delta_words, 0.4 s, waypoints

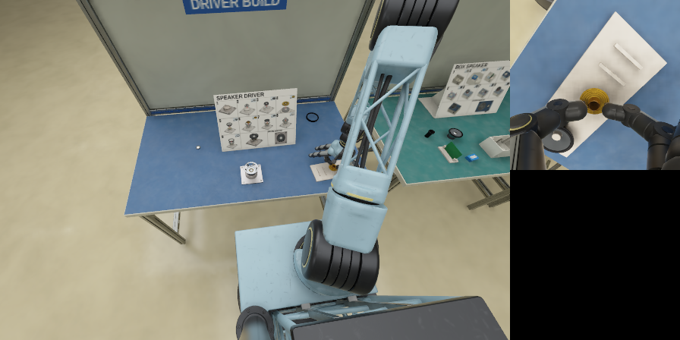R 410 883 568, 2 100 -2, -74 3 67, 19, tips 0 -22 158, 30 124 157, 0 20 160, -30 125 157. Base. Camera 916, 0 85 52, 100 0 0

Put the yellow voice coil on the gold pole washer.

R right 1 tipaway 0 close 11t500506500i500500500m500493500r500500500 B501500500
